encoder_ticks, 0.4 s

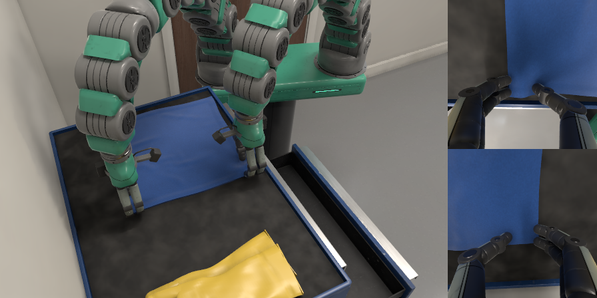R joints 20 15 2 12 -4 29 -40, 658 -482 978, 0 0 -100, 96 28 0, 34, tips 0 -25 145, 12 26 146, -12 26 146. L joints -38 16 0 11 1 30 55, 585 -211 978, 0 0 -100, -96 -28 0, 33, tips 0 24 144, 12 -25 146, -12 -25 146. Camera 1219 -329 1689, -69 7 -72, 12 99 -2
2280,2216,2075,2190,2007,2374,1597,34,0,-25,145,12,26,146,-12,26,146,1619,2229,2042,2171,2057,2386,2671,33,0,24,144,12,-25,146,-12,-25,146

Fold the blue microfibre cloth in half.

2280,2215,2075,2191,2007,2373,1598,0,0,-9,141,12,12,143,-12,12,143,1619,2229,2043,2172,2057,2384,2671,1,0,9,140,12,-12,143,-12,-12,143
